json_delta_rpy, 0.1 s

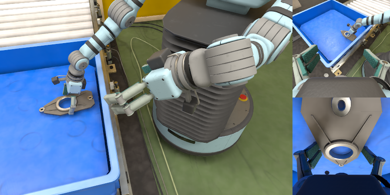R 433 -478 302, 29 -24 -93, 63 78 0, 112. L 525 -74 686, 0 -80 -60, -100 0 0, 120. Camera 800 131 1011, -59 -34 -73, -51 86 1

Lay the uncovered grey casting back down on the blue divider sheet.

{"right": {"position": {"x": -0.1, "y": -0.1, "z": 0.0}, "grip": 0.70}, "left": {"position": {"x": 0.0, "y": -0.1, "z": 0.0}}}
